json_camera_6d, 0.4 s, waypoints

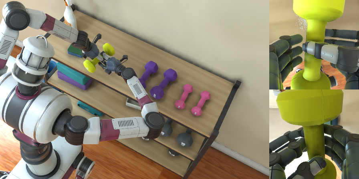R -190 -184 1752, -70 -49 51, 18 57 80, 22, tips 0 -19 142, 23 20 147, 0 20 147, -23 21 147. L -200 -177 1742, 28 28 92, 72 57 -40, 40, tips 0 30 145, 23 -28 147, 0 -28 146, -23 -29 147. Camera 1877, 7 -54 -84
{"right": {"position": [-0.190, -0.184, 1.752], "rotation": [0.687, -0.656, 0.313, 0.181, 0.571, 0.801], "gripper": 0.022, "thumb": [0.000, -0.019, 0.142], "index": [0.023, 0.020, 0.147], "middle": [0.000, 0.020, 0.147], "ring": [-0.023, 0.021, 0.147]}, "left": {"position": [-0.200, -0.177, 1.742], "rotation": [0.630, -0.776, 0.044, 0.724, 0.565, -0.395], "gripper": 0.040, "thumb": [0.000, 0.030, 0.145], "index": [0.023, -0.028, 0.147], "middle": [0.000, -0.028, 0.146], "ring": [-0.023, -0.029, 0.147]}}

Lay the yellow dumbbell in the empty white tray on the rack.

{"right": {"position": [-0.190, -0.185, 1.749], "rotation": [0.687, -0.655, 0.315, 0.180, 0.573, 0.800], "gripper": 0.007, "thumb": [0.000, 0.003, 0.133], "index": [0.023, -0.001, 0.140], "middle": [0.000, 0.000, 0.140], "ring": [-0.023, -0.001, 0.139]}, "left": {"position": [-0.206, -0.182, 1.722], "rotation": [0.630, -0.775, 0.044, 0.724, 0.565, -0.395], "gripper": 0.048, "thumb": [0.000, 0.034, 0.145], "index": [0.023, -0.032, 0.147], "middle": [0.000, -0.032, 0.146], "ring": [-0.023, -0.032, 0.147]}}
